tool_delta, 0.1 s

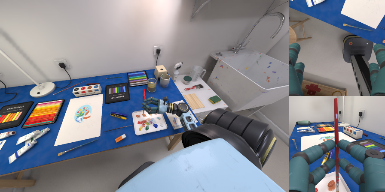R 3 478 350, -98 0 18, 18 0 98, 3, tips 19 -10 131, 19 10 131, -19 10 131, -19 -10 131. L -503 210 79, 0 100 0, 83 0 56, 112, tips 19 66 131, 19 -66 131, -19 -66 131, -19 66 131. Base. Head -34 49. Camera 614, 0 75 66, 100 0 0

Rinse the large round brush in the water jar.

R494498499500500500497t500502499i500496498m500496498r500504498 L500500500500500500500
